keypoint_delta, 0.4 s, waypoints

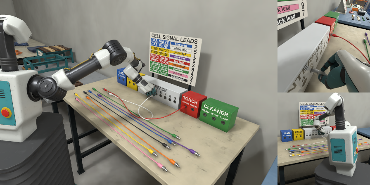R 99 528 1123, 35 87 35, 71 0 -71, 0, tips 15 37 124, 16 59 125, 6 45 63, -10 43 56, -22 41 51. Base. Camera 587, 0 42 91, 100 -1 0

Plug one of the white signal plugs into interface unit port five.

R505502503503500500503500499t507539478i510457472m500500499r500499499l500501500 B500500500
